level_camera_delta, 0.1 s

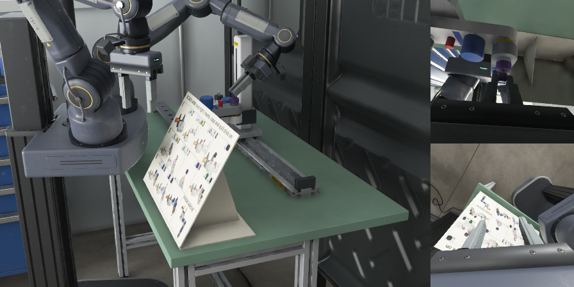R -178 332 1167, 0 100 0, -86 0 51, 60. L 54 427 1641, -71 65 -26, 36 2 -93, 15. Base. Camera 664, -1 34 94, 100 2 0

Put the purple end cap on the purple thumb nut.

R500500500500500500500 L501505500500500500492 B500500500
